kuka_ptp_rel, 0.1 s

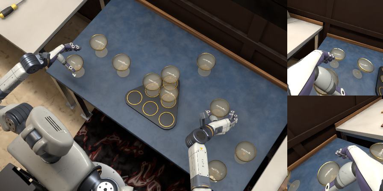R joints 79 66 -95 107 18 -49 148, 663 -328 906, 66 45 -60, 57 -82 0, 96, tips 15 -12 123, 21 103 125, 4 106 125, -13 107 122, -28 104 102. L joints -31 49 36 134 60 -53 66, 441 347 921, 40 -65 -65, -85 -53 0, 96, tips 15 13 123, 21 -105 124, 4 -106 126, -13 -106 122, -28 -104 102. Torso joints 618. Base. Camera 39 -521 2560, 26 28 -92, 65 -76 -5

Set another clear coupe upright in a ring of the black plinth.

L: PTP_REL {A1 -1.78, A2 -1.08, A3 2.38, A4 -1.26, A5 2.90, A6 0.20, A7 -3.68}
